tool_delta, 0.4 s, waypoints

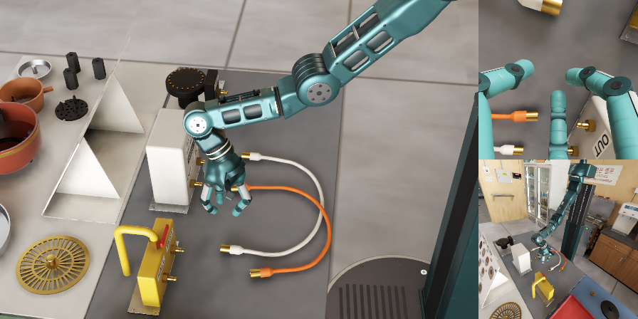R -79 1189 1085, -12 99 -4, -92 -10 38, 34, tips 0 -39 153, 16 9 153, -16 9 153. Base. Camera 2070, -2 69 72, 100 3 0

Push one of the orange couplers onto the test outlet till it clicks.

R536477495503501444500t500500500i501501500m500500500 B500500500
